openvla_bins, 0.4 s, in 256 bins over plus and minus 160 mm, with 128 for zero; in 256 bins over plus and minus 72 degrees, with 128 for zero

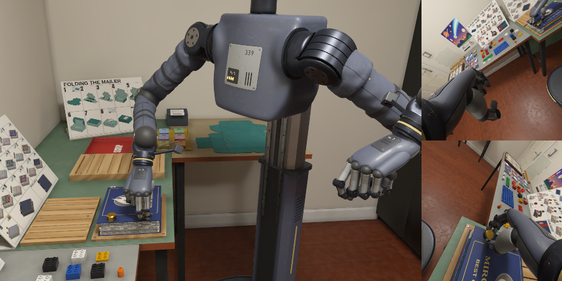R -189 211 1031, -2 94 35, -4 35 -94, 16, tips 14 31 124, 24 63 125, 6 61 124, -10 42 56, -22 41 51. L 281 112 656, -2 94 35, 98 -5 20, 22, tips 16 -21 107, 17 -73 108, 6 -44 74, -10 -40 66, -21 -39 60. Base. Camera 631, 2 -94 -35

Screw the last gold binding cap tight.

128 128 128 126 200 155 3 128 128 128 128 128 128 128 128 128 128 128 128 128 128 128 128 128 128 128 128 128 58 128 128 128 128 128 128 128 128 128 128 128 128 128 128 128 128 128 128
